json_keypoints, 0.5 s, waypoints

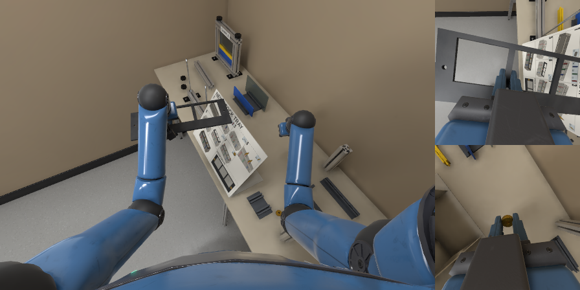R 604 -365 195, 43 -13 -89, -7 -99 10, 24. L 608 131 335, 42 5 -91, 14 -99 1, 12. Base. Camera 106 -6 908, 55 -6 -84, -10 -99 0
{"right": {"points": [552.4, -350.0, 302.3, 605.9, -343.1, 192.8, 602.6, -387.0, 197.4]}, "left": {"points": [557.3, 125.6, 443.7, 609.8, 115.2, 335.1, 605.4, 146.7, 334.7]}, "base": [0.0, 0.0, 0.000]}

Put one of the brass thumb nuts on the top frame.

{"right": {"points": [548.6, -351.3, 303.9, 601.7, -356.1, 195.9, 600.2, -376.2, 198.0]}, "left": {"points": [552.7, 124.5, 447.1, 604.8, 119.5, 338.7, 602.1, 139.3, 338.3]}, "base": [-31.2, -1.9, -0.125]}
